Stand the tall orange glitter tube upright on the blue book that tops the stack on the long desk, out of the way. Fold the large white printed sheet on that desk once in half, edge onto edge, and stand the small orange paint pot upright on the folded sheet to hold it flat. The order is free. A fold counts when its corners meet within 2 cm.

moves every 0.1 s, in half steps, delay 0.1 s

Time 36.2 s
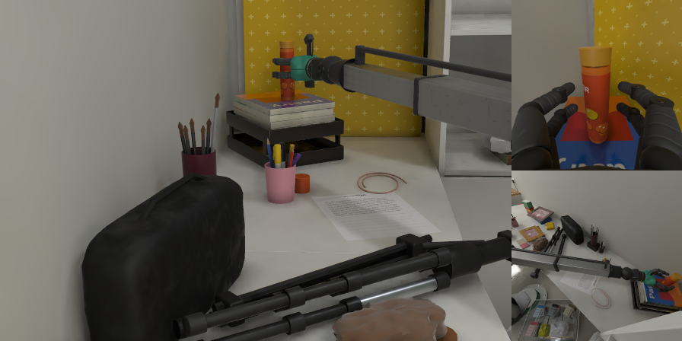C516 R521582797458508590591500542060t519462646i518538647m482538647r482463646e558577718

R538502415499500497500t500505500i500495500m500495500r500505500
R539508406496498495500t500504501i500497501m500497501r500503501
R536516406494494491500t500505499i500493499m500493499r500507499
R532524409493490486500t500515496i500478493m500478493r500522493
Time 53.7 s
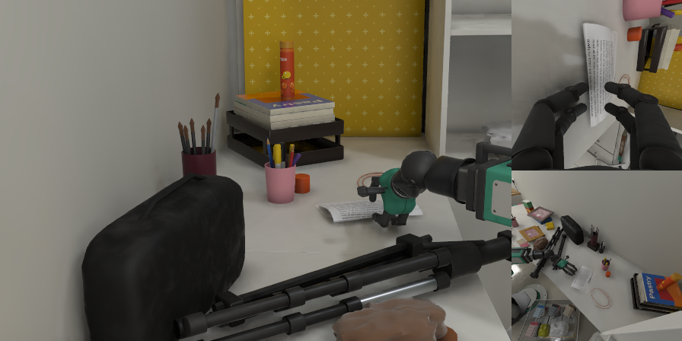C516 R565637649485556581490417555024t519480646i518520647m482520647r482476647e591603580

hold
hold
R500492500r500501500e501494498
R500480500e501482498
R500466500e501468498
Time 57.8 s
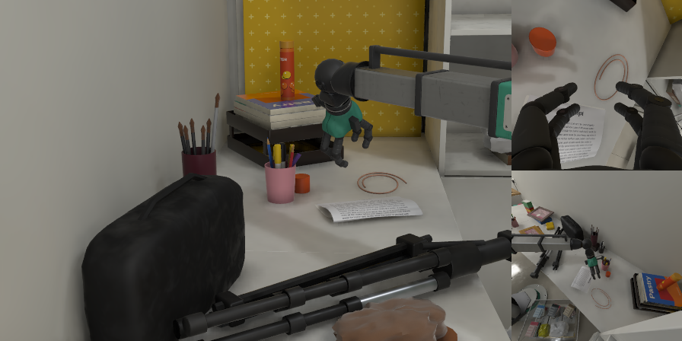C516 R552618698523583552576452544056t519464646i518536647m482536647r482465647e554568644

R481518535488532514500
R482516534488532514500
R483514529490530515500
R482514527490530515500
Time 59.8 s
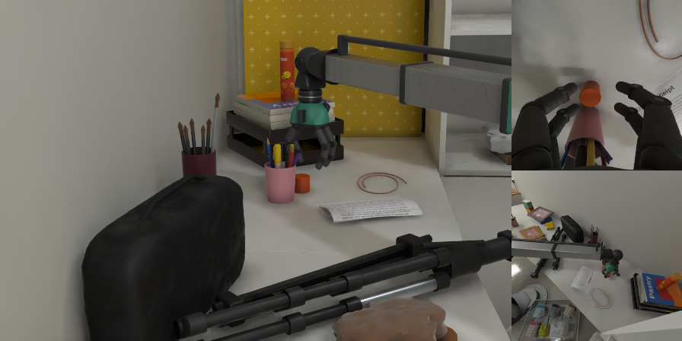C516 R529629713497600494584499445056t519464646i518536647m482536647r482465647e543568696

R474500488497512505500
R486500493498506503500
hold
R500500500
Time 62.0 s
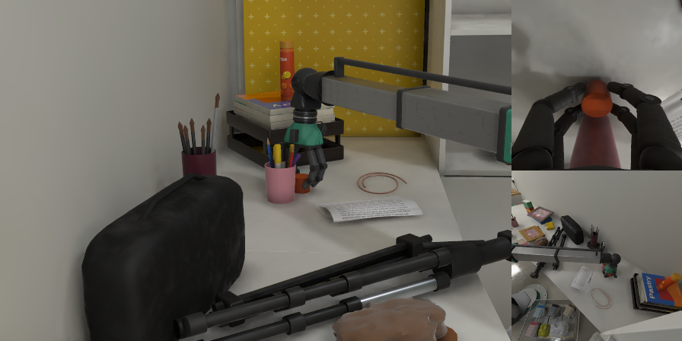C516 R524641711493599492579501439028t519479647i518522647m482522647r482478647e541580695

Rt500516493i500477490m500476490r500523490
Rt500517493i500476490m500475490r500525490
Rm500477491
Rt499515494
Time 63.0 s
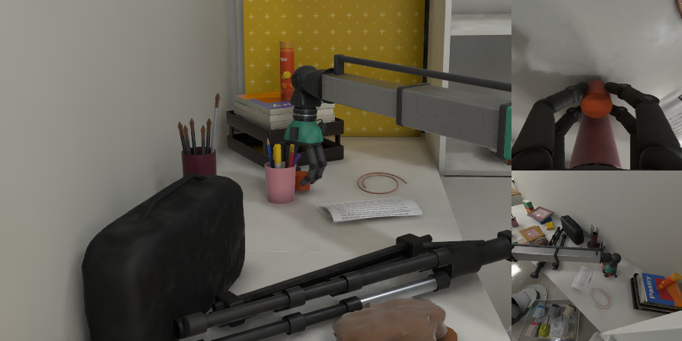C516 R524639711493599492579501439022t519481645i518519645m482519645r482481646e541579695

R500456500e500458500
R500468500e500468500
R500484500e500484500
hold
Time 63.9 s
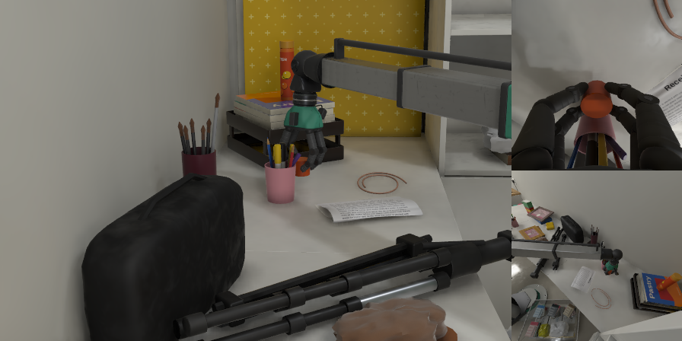C516 R524631711493599492579501439022t519481645i518519645m482519645r482481646e541569695

R570500499501500498500
R583500483
R584500460503500499500
R573500438
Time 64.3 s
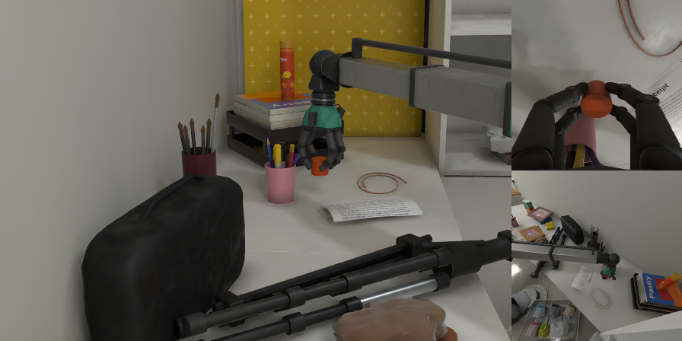C516 R539631711494600493579500439022t519481645i518519645m482519645r482481646e554569693

R561500423501500498500
R550500418
R540500411501500498500
R534500410
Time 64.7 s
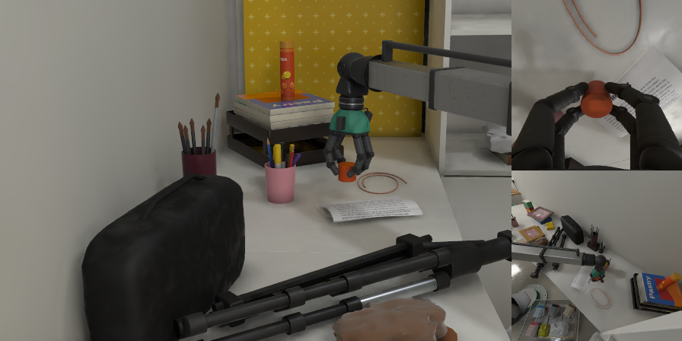C516 R553631695494600494579501439022t519481645i518519645m482519645r482481646e568569677

R527500420
R520500434499500497500
R513500451
R509500465
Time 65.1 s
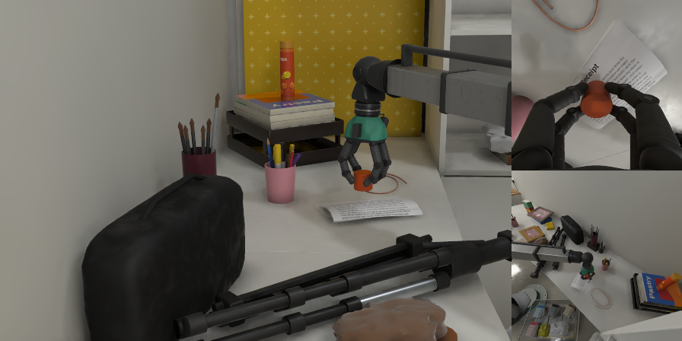C516 R559631678495600495579501439022t519481645i518519645m482519645r482481646e574569659

R505500482
hold
hold
R499502502
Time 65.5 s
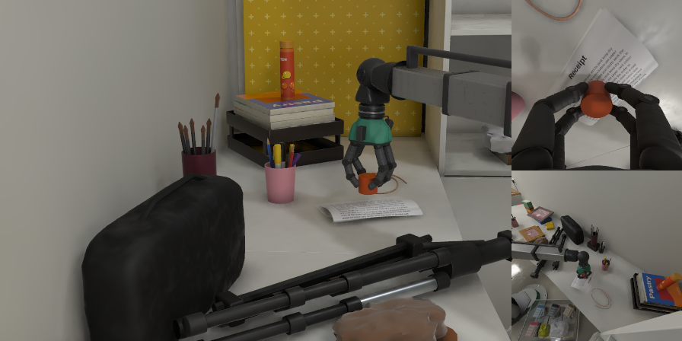C516 R561631673496600495579500439022t519481645i518519645m482519645r482481646e575569654

R500510500e501512498
R500526500i501478491m501477490r501524490e501526498
R500540500e501538498
R500546500e501544498
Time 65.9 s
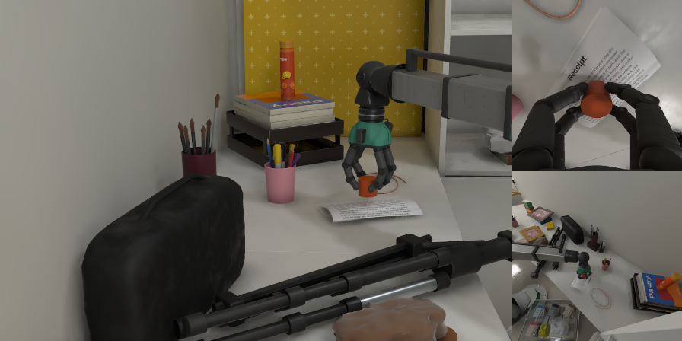C516 R560633673496600495579500439022t519481645i518519645m482519645r482481646e575572654

R500538500i501478491m501478491r501524490e501538498
R500522500i501478491m501478491r501524490e501522498
Ri501478491m501477491r501524490
Ri501478491m501477490r501524490
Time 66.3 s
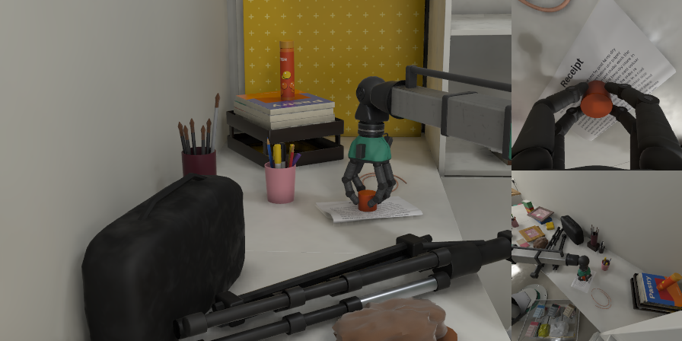C516 R560641673496600495579500439022t519481645i518519645m482519645r482481646e575580654

Ri501478491m501477490r501524490
Ri501478491m501477490r501524490
Ri501478491m501477490r501524490
Rt499508497i501488496m501488496r501512496
Rt500501500i500499500m500499500r500501500
Rt500499500i500501500m500501500r500499500
Rt500497500i500502500m500502500r500498500
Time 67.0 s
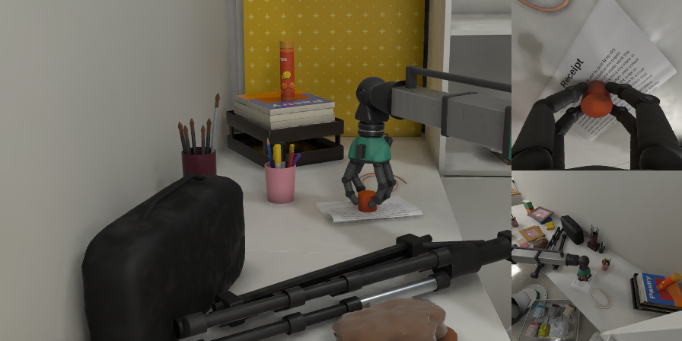C516 R560641673496600495579500439025t519480646i518521646m482520646r482479646e575580654

Rt500496500i500503500m500503500r500497500
Rt500492500i500508500m500509500r500492500
Rt499487500i500514500m500515500r500486500
Rt499490500i500511500m500511500r500489500
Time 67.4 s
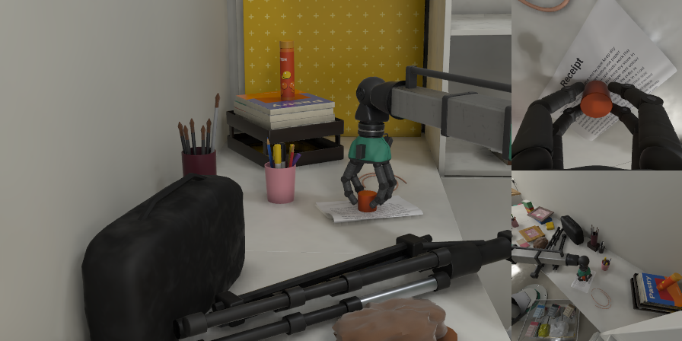C516 R560641673496600495579500439037t519473646i518526646m482526646r482474646e575580654

hold
Rt500499501i500502501
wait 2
R500496500
R500486500e501486498
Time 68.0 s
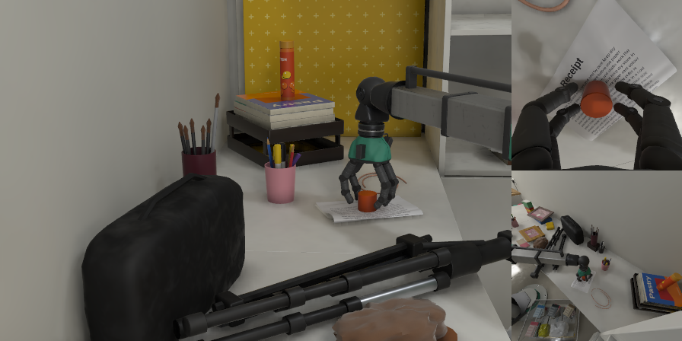C516 R560641673496600495579500439054t519465647i518535647m482535646r482465646e575580654

R500470500e501470498
R500456500e501460498
R500446500e503456499
R500444500e503456499
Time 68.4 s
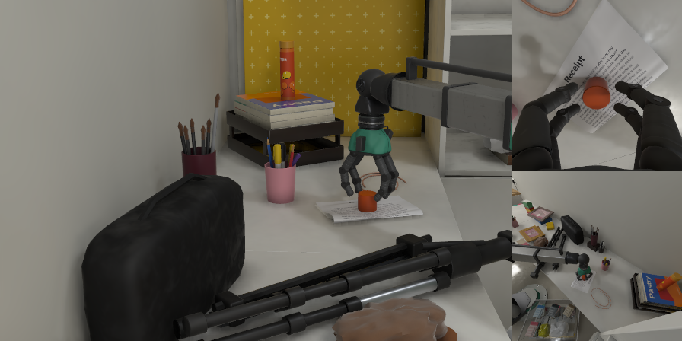C516 R560636673496600495579500439054t519465647i518535647m482535646r482465646e575574654

R500444500e503458499
R500444500e501458498
R500444500e501458498
R500444500e501458498
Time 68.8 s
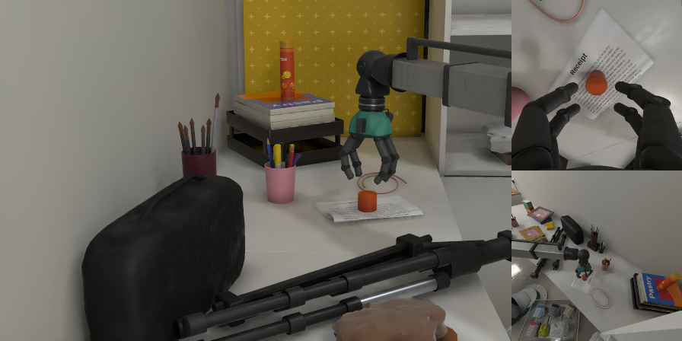C516 R560625673496600494579500439054t519465647i518535647m482535646r482465646e575564654

R500448500e501458498
R500460500e499460497
R500478500e499478497
hold
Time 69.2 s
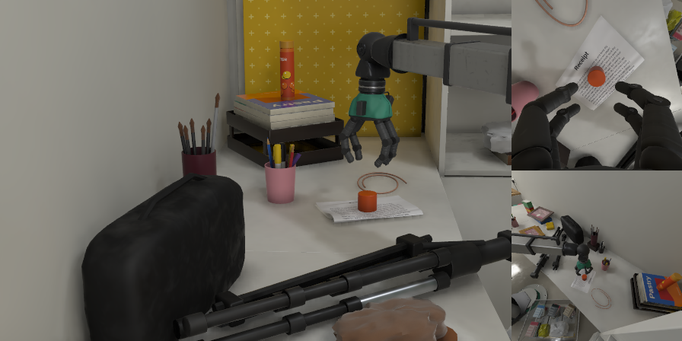C516 R560616673496600495579500439054t519465647i518535647m482535646r482465646e575554654

hold
hold
hold
hold
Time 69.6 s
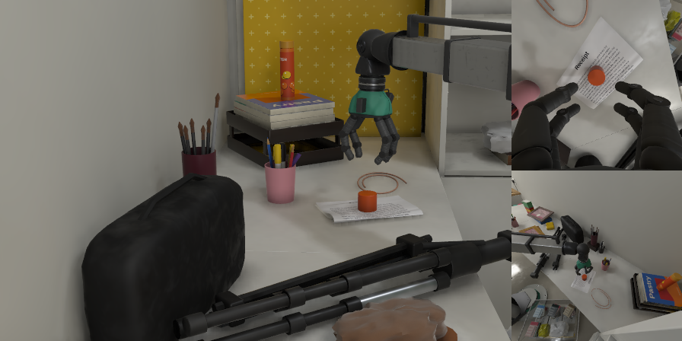C516 R560615673496600495579500439054t519465647i518535647m482535646r482465646e575554654

hold
hold
hold
hold
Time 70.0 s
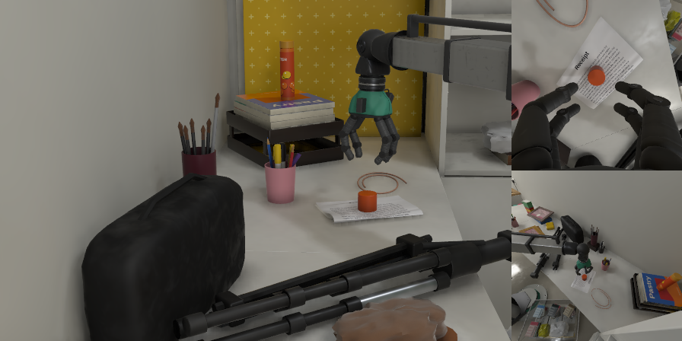C516 R560615673496600495579500439054t519465647i518535647m482535646r482465646e575554654

hold
hold
hold
hold
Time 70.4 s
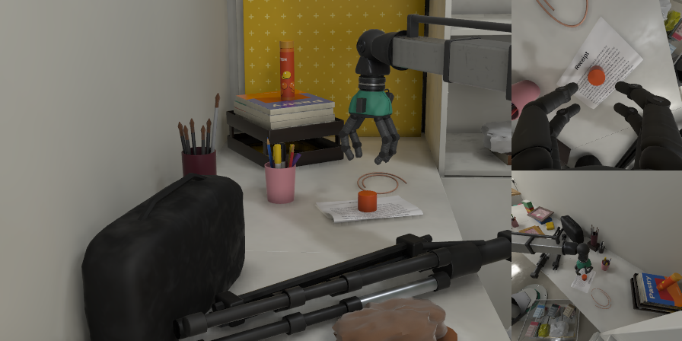C516 R560615673496600495579500439054t519465647i518535647m482535646r482465646e575554654

done
